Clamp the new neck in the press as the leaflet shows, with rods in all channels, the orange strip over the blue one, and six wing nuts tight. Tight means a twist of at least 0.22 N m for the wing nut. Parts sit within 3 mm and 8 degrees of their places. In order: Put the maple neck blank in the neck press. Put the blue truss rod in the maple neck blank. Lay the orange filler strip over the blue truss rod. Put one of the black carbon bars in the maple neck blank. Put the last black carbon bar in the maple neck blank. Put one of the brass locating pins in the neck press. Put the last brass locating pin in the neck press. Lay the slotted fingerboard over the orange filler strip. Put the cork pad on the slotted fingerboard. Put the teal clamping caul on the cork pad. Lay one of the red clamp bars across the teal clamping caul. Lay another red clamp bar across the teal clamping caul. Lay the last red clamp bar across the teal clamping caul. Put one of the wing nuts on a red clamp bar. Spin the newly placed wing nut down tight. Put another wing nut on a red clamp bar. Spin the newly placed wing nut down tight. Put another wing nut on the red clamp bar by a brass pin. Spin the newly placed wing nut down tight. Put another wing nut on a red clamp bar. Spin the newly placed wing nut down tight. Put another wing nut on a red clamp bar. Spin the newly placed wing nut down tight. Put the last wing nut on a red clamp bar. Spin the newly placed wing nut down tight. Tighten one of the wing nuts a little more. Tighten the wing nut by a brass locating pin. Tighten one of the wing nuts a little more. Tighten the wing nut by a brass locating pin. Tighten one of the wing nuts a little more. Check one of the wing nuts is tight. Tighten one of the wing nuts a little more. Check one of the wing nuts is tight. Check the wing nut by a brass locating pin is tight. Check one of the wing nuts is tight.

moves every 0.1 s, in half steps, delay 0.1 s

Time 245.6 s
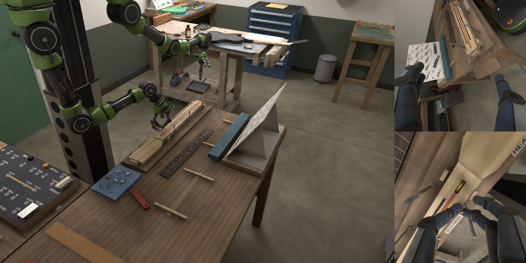C535 R460709564494600501402495479007t500495643i512531647m488508644e376667511 L517683687507552415473583549126t500575645i512426647m488426647e464632658

R498496500
R500496502
hold
hold
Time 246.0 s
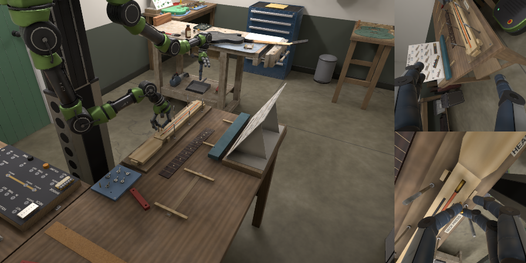C535 R460709564494600501402495479007t500495643i512531647m488509644e376667511 L517683687507552415473583549126t500575645i512426647m488426647e464632658

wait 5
R497502497
hold
R498504498
hold
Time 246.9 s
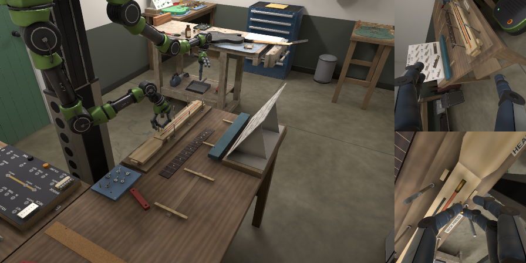C535 R460709564494600501402495479007t500495643i512531647m488509644e376667511 L517683687507552415473583549126t500575645i512426647m488426647e464632658

R498502500
R498502500
R498504500
hold
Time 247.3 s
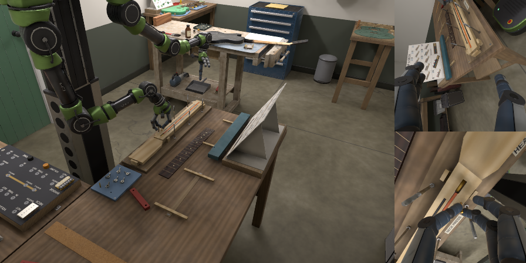C535 R461710564494600501402495479007t500495643i512531647m488509644e376667511 L517683687507552415473583549126t500575645i512426647m488426647e464632658

R497504497
R497504497
R498506498
R498506500
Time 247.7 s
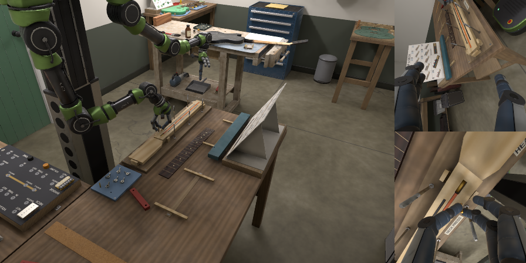C535 R460711564494600501402494479007t500495643i512531647m488509644e376667511 L517683687507552415473583549126t500575645i512426647m488426647e464632658

hold
R498504502
R496504499
hold
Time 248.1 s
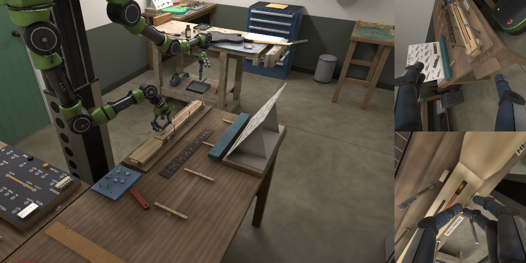C535 R461711564494600501402495479007t500495643i512531647m488509644e376667511 L517683687507552415473583549126t500575645i512426647m488426647e464632658

hold
hold
hold
hold
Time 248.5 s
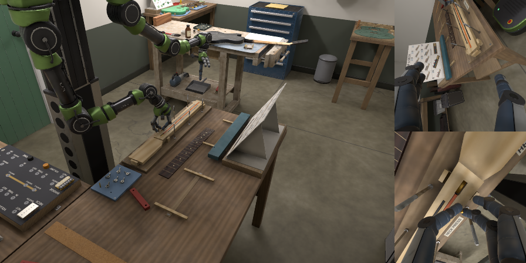C535 R460712564494600501402495479007t500495643i512531647m488509644e376667511 L517683687507552415473583549126t500575645i512426647m488426647e464632658

hold
hold
R496498501
hold
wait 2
